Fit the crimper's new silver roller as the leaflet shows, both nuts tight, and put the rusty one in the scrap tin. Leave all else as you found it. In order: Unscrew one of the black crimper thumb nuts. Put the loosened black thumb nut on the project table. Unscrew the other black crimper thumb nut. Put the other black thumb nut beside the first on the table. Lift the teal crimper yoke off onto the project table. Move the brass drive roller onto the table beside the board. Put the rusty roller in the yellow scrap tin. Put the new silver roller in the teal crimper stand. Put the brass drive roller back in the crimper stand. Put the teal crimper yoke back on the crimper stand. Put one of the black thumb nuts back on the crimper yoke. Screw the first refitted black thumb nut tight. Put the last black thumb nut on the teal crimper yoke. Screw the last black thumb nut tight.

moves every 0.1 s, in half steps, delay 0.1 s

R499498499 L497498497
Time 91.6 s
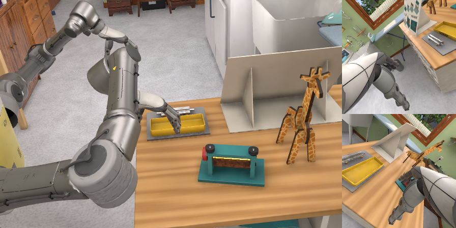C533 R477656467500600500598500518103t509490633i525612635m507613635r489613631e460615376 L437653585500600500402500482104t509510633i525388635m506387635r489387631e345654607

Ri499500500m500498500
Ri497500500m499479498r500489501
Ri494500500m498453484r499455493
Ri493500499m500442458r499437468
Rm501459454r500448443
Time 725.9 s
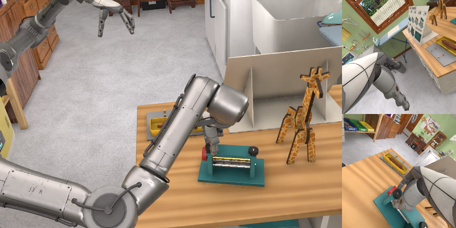C533 R516662450499600502472498596019t514526634i516576636m507547580r489543571e461637378 L437623585500600500402500482104t509510633i525388635m506387635r489387631e345625607

R497498497499446501500
R499498499499446499500
R499496499499446499500
R497496497499464499500
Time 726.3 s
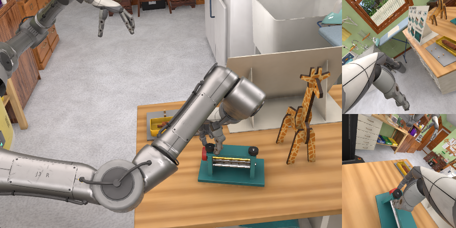C533 R516662450498600501436498577019t514526634i516576636m507547580r489543571e465630390 L437623585500600500402500482104t509510633i525388635m506387635r489387631e345625607

R496498499499486499500
hold
R499498496499500501500
hold
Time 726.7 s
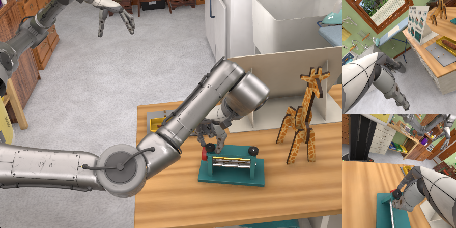C533 R516662450498600501428498569019t514526634i516576636m507547580r489543571e465628392 L437623585500600500402500482104t509510633i525388635m506387635r489387631e345625607

hold
hold
hold
Ri500498500
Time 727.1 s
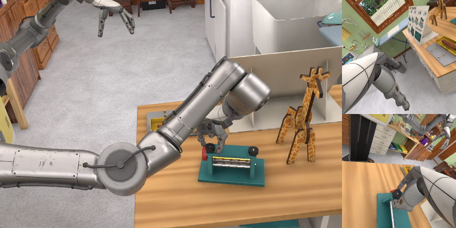C533 R516662450498600500428498569019t514526634i516576636m507547580r489543571e465628393 L437623585500600500402500482104t509510633i525388635m506387635r489387631e345625607

Rt501504500i500494500
hold
Rt501504500i500494500
Rt501504500i500499499
hold
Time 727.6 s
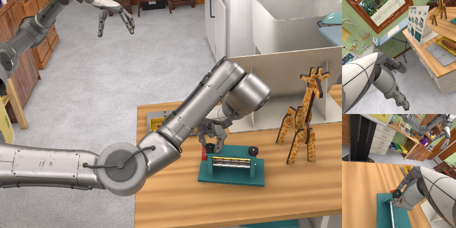C533 R516662450498600500428498569012t515530634i516572636m507547580r489543571e465628393 L437623585500600500402500482104t509510633i525388635m506387635r489387631e345625607

Rt501503500
Ri500494499
R497498497t500506498i501489498m500500498r500501498
Rt501511497i502484497m500500496r500500497
Rt501511497i502485496r500500497
Rt501511497m500500497r500500497
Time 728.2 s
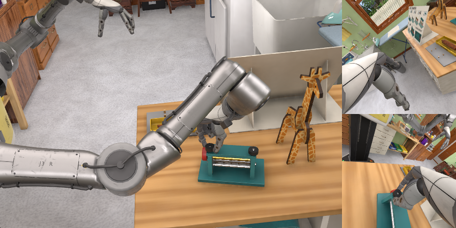C533 R516662450498600500428498569010t516532634i516571636m507547577r489544569e465628393 L437623585500600500402500482104t509510633i525388635m506387635r489387631e345625607

Rt501511497m500500497r500500497
Rt501511497m500500497r500500497
Rt501511497m500500497r500501497
R497498497t501511497m500500497r500501497
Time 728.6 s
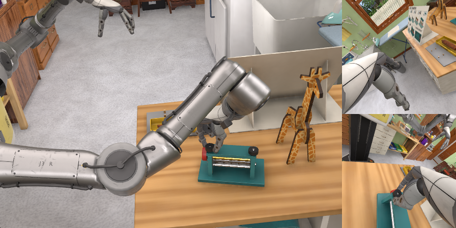C533 R516662450498600500428498569010t516532634i516570636m507547573r489544565e465628393 L437623585500600500402500482104t509510633i525388635m506387635r489387631e345625607

Rt501511497m500500497r500501497
Rt501511497m500500497r500501497
Rt501511497m500501498
Rt501511497m500501498r500501498
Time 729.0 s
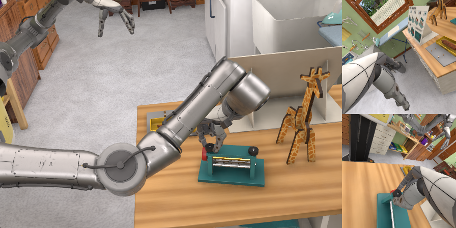C533 R516662450498600500428498569010t516532634i516570635m507547569r489545561e465628393 L437623585500600500402500482104t509510633i525388635m506387635r489387631e345625607

Rt501511497m499501499r500501499
Rt501511497
R497498497501510499500t501511497
R497498497501534499500t501511497
R499498496500554500500t501512497
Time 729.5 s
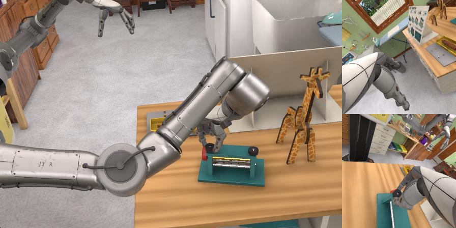C533 R516662450498600500432499573011t515532634i516570635m507548568r489546560e464631389 L437623586500600500402500482104t509510633i525388635m506387635r489387631e345625607

R499500496500562500500t501512497
R499500496501566501500t501512497
R497498497503570500500t501511497
R497500497501572499500t501511497
